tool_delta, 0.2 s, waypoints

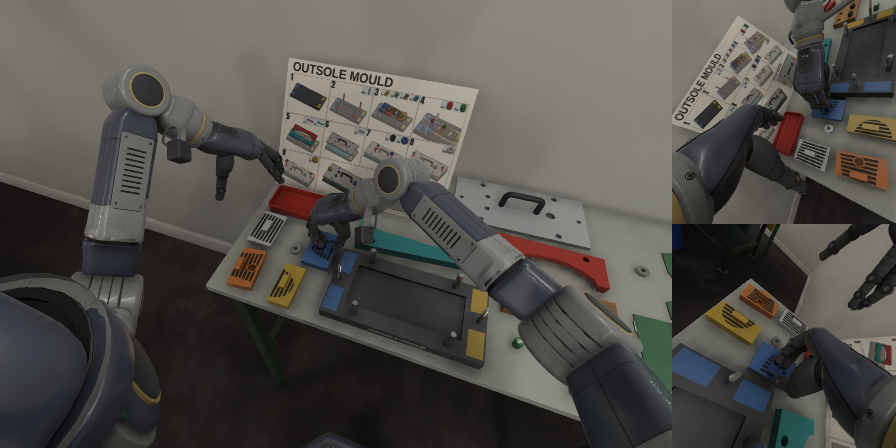R -15 560 415, -3 100 1, -94 -3 34, 17, tips 15 31 125, 24 63 125, 6 63 125, -10 40 66, -21 39 60. L -164 443 463, 0 100 0, -90 0 -43, 96, tips 15 12 123, 21 -106 124, 4 -106 125, -13 -107 122, -28 -104 102. Base. Camera 607, 0 77 64, 100 0 0

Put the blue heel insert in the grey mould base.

R499500514500500500501t500500500i500501501m501500500r500500500l500500500 L500500500 B500500500
